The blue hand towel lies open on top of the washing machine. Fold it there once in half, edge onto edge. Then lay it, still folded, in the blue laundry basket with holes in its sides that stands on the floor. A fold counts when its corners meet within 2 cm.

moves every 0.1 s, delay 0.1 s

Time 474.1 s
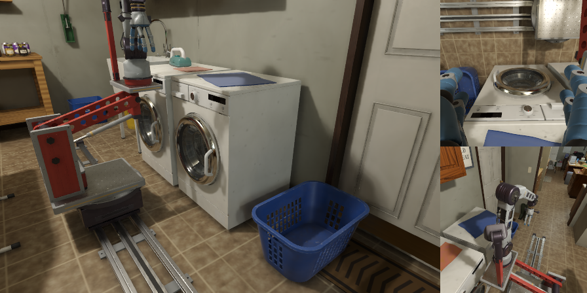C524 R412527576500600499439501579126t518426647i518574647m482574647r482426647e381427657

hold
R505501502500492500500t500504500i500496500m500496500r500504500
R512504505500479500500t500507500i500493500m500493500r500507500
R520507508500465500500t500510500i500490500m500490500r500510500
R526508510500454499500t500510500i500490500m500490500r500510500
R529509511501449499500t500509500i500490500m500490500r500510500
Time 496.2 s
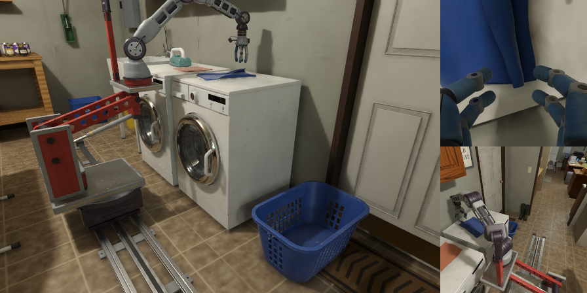C524 R534552720500600500476500597053t518465647i518534647m482534647r482465647e449459693

R474490490500531500500
R474490489499531501500
R474490489499531501500
R474490489500531500500
R474490490500531500500
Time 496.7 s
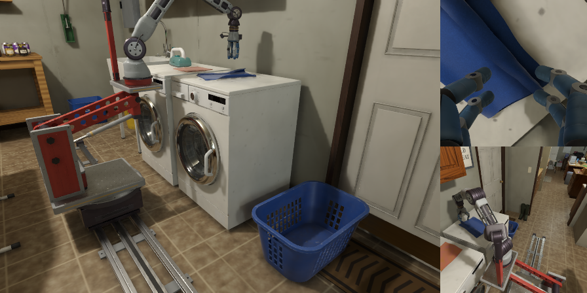C524 R520547715500600500532500595056t518464647i518536646m482536647r482464647e437448689

R474490490499531501500
R474490490499531501500
R474490489500530500500
R474490489500530500500
R479492491500525500500
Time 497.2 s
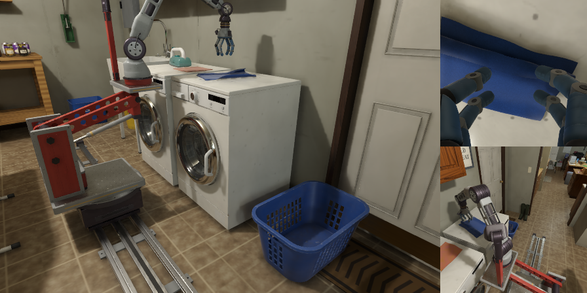C524 R506541710500600500578500562056t518464647i518536646m482536647r482464647e424439685

R485494494499518500500
R492497497499510501500
R496499499500504501500
hold
R500500500
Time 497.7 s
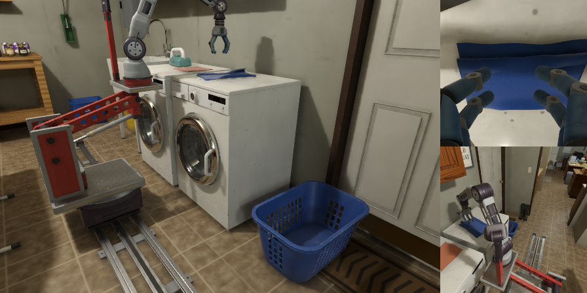C524 R499539707500600500593500537056t518464647i518536646m482536647r482464647e418436682

R501501499t500499500i500501500m500501500r500499500
R506508492t500496500i500504500m500504500r500496500
R512518484t500499500i500501500m500501500r500499500
R519528476t500496500i500504500m500504500r500496500
R522534471t500499500i500501500m500502500r500499500
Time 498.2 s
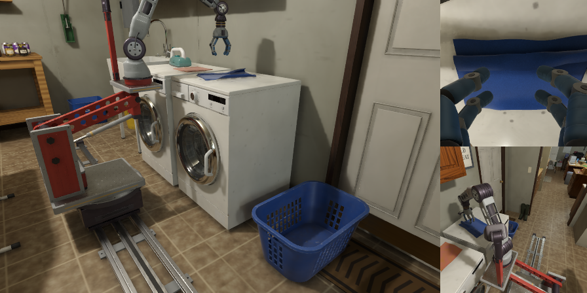C524 R502542704499600500593500537060t518462647i518538646m482538647r482462647e421437682

R524538469t500495500i500505500m500505500r500495500
R522538471t500493500i500507500m500507500r500493500
R513536483t500490500i500510500m500510500r500490500
R503533498t500489500i500511500m500511500r500489500
R495524513t500493500
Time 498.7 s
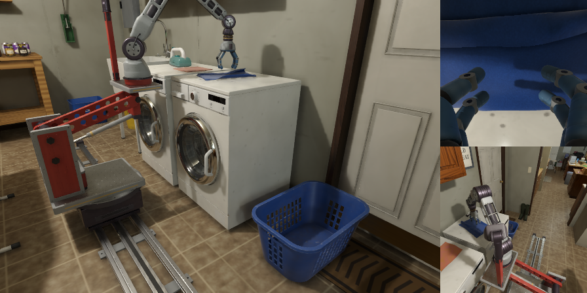C524 R512562690499600500593501537075t518454647i518545647m482545647r482455647e436445678

R491515521
R489505526
R489501527
R488498528
R488497528
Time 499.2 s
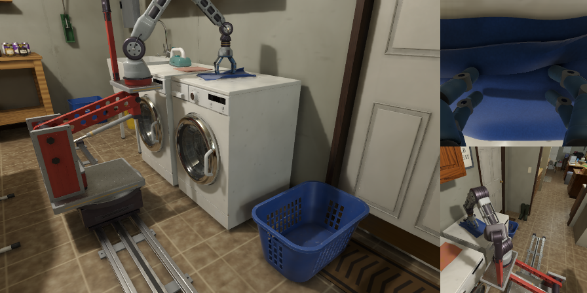C524 R508569700500600500593500538089t518447647i518552647m482552647r482447647e437447684

R488493528
R488487527t500504500i500499500m500499500r500501500
R490475517t500505500i500495500m500496500r500504500
R492462504t500506500i500494500m500494500r500506500
R494453492t500507500i500491500m500492500r500508500
